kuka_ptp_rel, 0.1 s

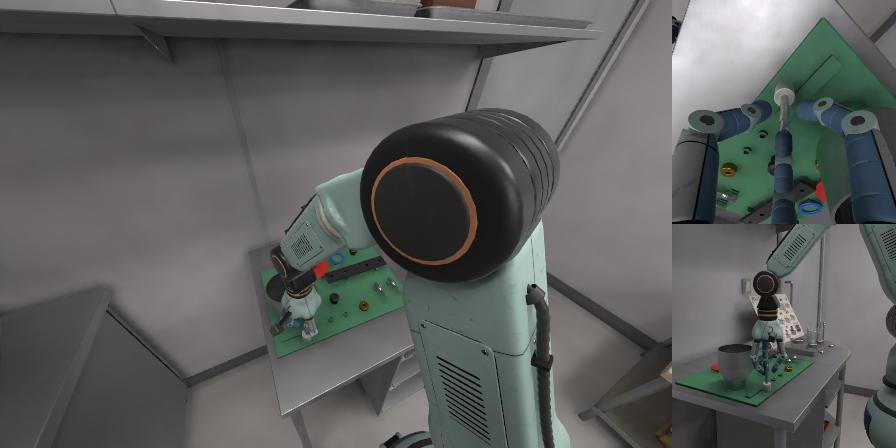R joints -12 12 122 -3 39 11, 370 81 89, 0 0 -100, 100 5 0, 28, tips 0 -21 146, 19 11 147, -19 11 146. Torso joints 280. Base. Camera 48 167 665, 70 -39 -60, -49 -87 0

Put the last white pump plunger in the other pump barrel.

PTP_REL {A1 -0.02, A2 0.13, A3 0.13, A4 -0.02, A5 -0.27, A6 0.04}
